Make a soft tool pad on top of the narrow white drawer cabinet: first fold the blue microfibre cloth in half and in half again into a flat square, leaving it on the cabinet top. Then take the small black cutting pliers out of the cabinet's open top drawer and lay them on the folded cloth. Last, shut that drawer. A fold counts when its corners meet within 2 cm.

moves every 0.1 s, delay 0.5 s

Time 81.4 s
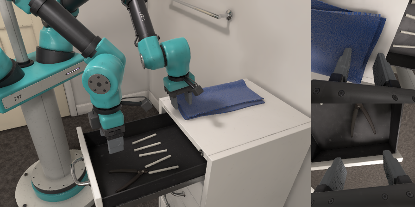C533 R471616381500600500545500410069 L524625439515599505408516465043

hold
L500503500500501500494
L500503500501501499500
L501503501501500497492
L502503501501500496500
L502502501502500495492
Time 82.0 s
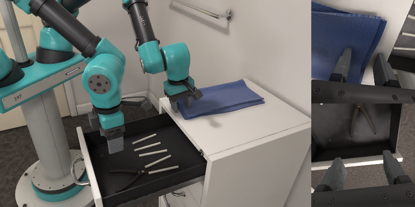C533 R471616381500600500545500410069 L523628439515599505408515465043

L502503501502500494500
L502502501502500494490
L502503501502500495490
L502502501501500495493
L502502500501500496493
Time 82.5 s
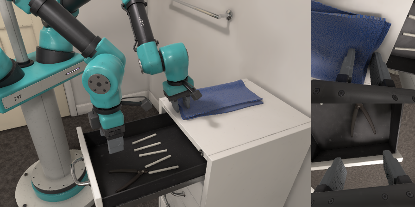C533 R471616381500600500545500410069 L523628439517598506408518466030

L501502500502500497500
L501503501501500497500
L501503501501500497500
hold
hold
